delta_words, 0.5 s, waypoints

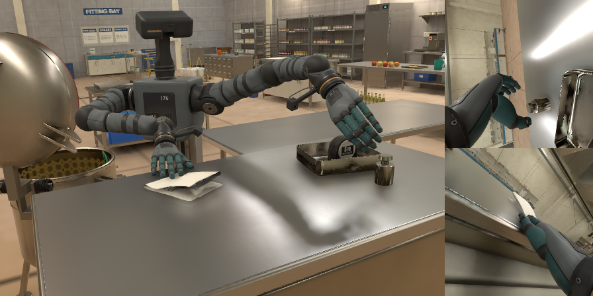R -142 394 1001, 9 89 -44, 17 -45 -88, 30, tips 55 104 74, 27 144 97, 4 154 102, -18 145 98, -40 123 86. L 306 243 845, 65 72 -23, 34 0 94, 70, tips 15 -4 124, 21 -89 125, 4 -89 125, -13 -90 122, -28 -91 108. Camera 1509, -1 28 96, 100 4 0

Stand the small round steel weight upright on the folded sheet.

R left 1 down 3 tipaway 1 close 3t501500500i501497503m499497504r500500500l500500500 L right 10 up 1 away 1 ccw 1 tipright 1 open 1t500500500i500500500m500500500r500500500l500500500
